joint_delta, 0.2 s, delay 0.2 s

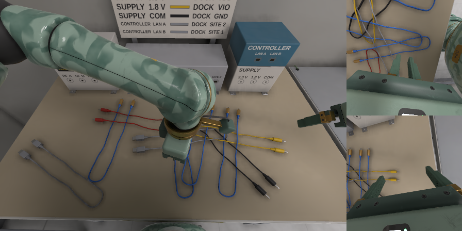R joints 97 98 -90 137 99 -84 65, 382 -397 129, 39 0 -92, 1 -100 0, 110. L joints 106 8 -102 118 119 -92 28, 322 -17 87, 0 1 -100, -95 30 0, 20. Torso joints 306. Base. Head 0 54. Camera 152 0 472, 59 0 -80, 0 -100 0

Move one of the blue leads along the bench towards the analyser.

R501509500505500503495500 L503496500504500501508500 B485495500 E500499
